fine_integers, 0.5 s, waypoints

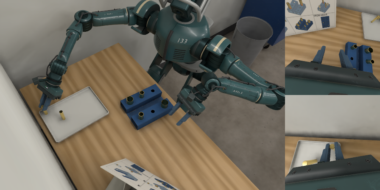R 715 -290 66, 67 0 -75, 1 -100 1, 15. L 427 248 173, 64 -23 -74, -34 -94 0, 46. Base. Camera 959 443 1099, -47 -33 -82, -62 78 4
71478,-29032,6650,29273,221,11172,1511,42691,24759,17320,27775,-4860,10782,4588,0,0,0

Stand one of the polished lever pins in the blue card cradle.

69708,-27173,12235,29366,687,11356,923,42689,24761,17330,27783,-4872,10762,4588,4,-26,-1
